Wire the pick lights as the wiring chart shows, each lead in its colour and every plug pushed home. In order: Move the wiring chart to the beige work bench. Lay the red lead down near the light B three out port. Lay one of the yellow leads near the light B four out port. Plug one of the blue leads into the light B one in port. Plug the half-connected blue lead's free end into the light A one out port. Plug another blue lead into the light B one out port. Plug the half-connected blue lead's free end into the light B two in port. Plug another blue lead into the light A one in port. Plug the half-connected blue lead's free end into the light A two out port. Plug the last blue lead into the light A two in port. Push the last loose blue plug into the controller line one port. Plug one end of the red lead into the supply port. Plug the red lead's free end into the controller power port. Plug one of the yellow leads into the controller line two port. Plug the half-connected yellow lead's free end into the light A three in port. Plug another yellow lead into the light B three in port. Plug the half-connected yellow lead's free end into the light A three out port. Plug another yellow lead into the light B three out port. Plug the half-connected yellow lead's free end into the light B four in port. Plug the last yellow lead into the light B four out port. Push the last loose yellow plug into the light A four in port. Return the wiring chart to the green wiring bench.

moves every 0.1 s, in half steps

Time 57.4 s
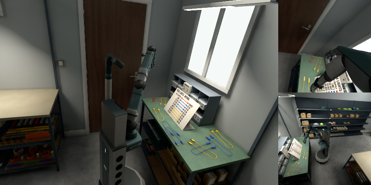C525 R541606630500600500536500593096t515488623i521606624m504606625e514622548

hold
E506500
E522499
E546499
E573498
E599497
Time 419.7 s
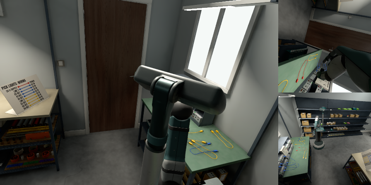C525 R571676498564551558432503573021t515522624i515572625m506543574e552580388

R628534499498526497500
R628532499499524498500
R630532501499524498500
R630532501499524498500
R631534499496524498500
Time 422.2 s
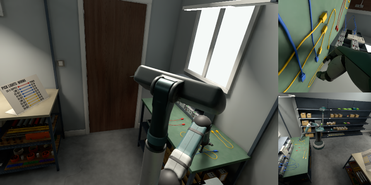C525 R672718497585551511482510598021t515522624i515572625m506543574e597619419

R498500481501502502500
R496498465501504502500
R495498458500506503500
R499498463500506503500
R500500474
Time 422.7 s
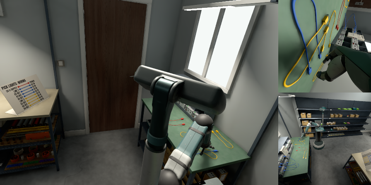C525 R671717488584553508485509598021t515522624i515572625m506543574e597615416

R502498486500502500500
R499500493
R500500497
hold
hold
R510510500500502500500
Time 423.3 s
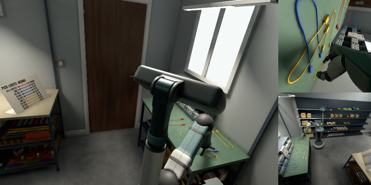C525 R671717487584553507486509599021t515522624i515572625m506543574e597614415

R518518501
R526524500500502500500
R527528499500502500500
R526528498500502500500
R524526499499502498500
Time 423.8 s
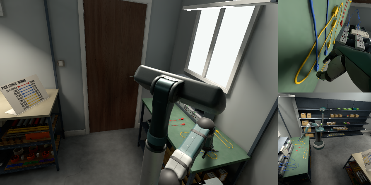C525 R679725486585553505489510599021t515522624i515572625m506543574e601621416

R518522501
R513518500500502500500
R507514499
R506510501
R503506500
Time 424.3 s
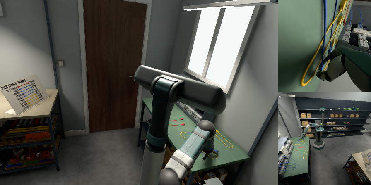C525 R682728486585553504490510599021t515522624i515572625m506543574e604625417

R502504499
Rt500505500i500496500
hold
Rt500505500
Rt500504500i501495500
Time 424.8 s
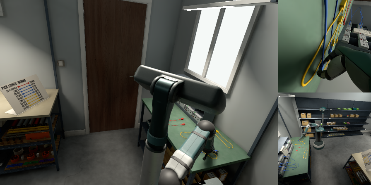C525 R682729486585552504490510599015t515527624i515570625m506543574e604626417

Rt500503500
Rt500503500i501495500
Rt499503500i500494500
Rt499503500i500494500
Rt500503500i501494500
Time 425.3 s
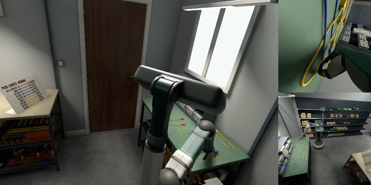C525 R682729486585552504490510599008t515531624i515565626m506543574e604626417

Rt500503500i501493499
Rt500503500i501492499
Rt500504500
Rt501504499i501494498
Rt501513496i502486495m500500497
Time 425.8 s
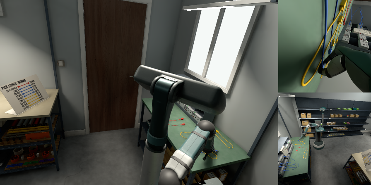C525 R682729486585552504490510599004t515533624i515561626m506543574e604626417

Rt502521492i504479491
Rt502522491i504477490m500500497
Rt502522491m500500497
Ri503477490m500500497
Rt505520492i500476490m500500497
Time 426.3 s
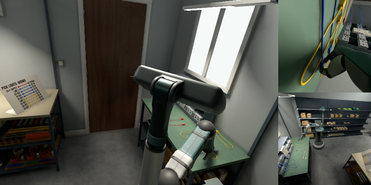C525 R682728486585552504490509599001t512536623i519560626m506544569e604625417

Rm500500497
hold
R500500500t506522492i504478491m500500497
R498490501
R493474501t505519493i503481493m500500497
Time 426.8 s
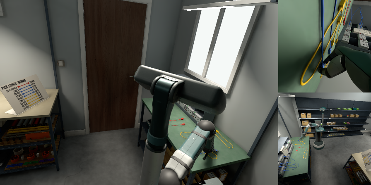C525 R682728486585553504490510599002t515534624i516559625m506544565e604625417

R473452501500498500500t503513496i502488496m500501498
R452434500500494500500t502510497i501490497m500501498
R432424497500492500500t502511497i502488496
R419418494500490500500t502514496i502486495
R411412493500488497500t502516495i503484494
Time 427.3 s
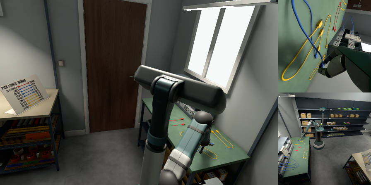C525 R665708486585552510483510598003t516534624i516560626m506545563e593608412

R408410493502486493500t502518493i503482493
R413408492503484488500t503521492i504480492
R418402493505482481500t503523491i504478491
R423400492508482474500i504477490
R425398492508480468500t502522491
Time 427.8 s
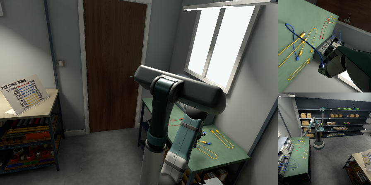C525 R642681484590536526469509595002t516535624i515560625m506545563e575589399

R427396494509480465500
R429394494510482464500
R437392493511484466500
R448390495510488470500
R464384495509490475500
